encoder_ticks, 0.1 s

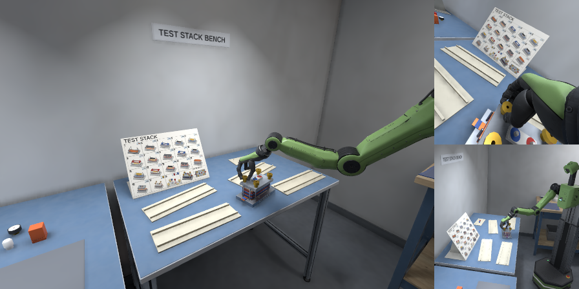R joints 37 6 67 -67 23, 692 -214 111, 6 15 -99, 93 -37 0, 15, tips 6 32 122, 26 59 124, 6 65 124, -10 42 56. Torso joints 790. Base. Camera 540 613 559, 31 -89 -32, -94 -33 1
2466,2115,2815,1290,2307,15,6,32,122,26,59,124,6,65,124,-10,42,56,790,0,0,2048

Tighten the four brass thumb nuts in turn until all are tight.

2445,2124,2841,1301,2413,0,24,67,106,21,46,118,5,45,115,-10,42,56,790,0,0,2048
